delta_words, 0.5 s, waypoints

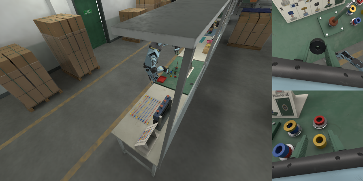R 605 1395 1876, 80 54 -26, -30 0 -95, 53. L 795 1188 2288, 17 87 -45, -93 0 -36, 38. Base. Camera 2272, -5 69 72, 100 7 0

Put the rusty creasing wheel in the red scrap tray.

R right 25 up 50 away 61 ccw 5 open 10 L up 1 near 1 tipaway 0 close 6 B499500500
